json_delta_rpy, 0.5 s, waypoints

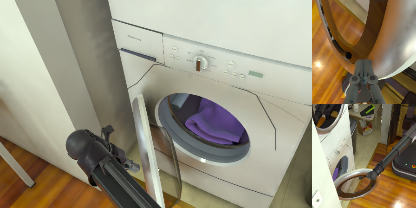R 805 -353 689, -42 -38 -82, -61 -55 57, 0. Camera 481 -38 1417, 39 -56 -73, -86 -50 -9

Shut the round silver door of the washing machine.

{"arm": {"position": {"x": -61.1, "y": -49.3, "z": 0.6}, "rotation": {"roll": -0.3, "pitch": 0.2, "yaw": 8.4}}}
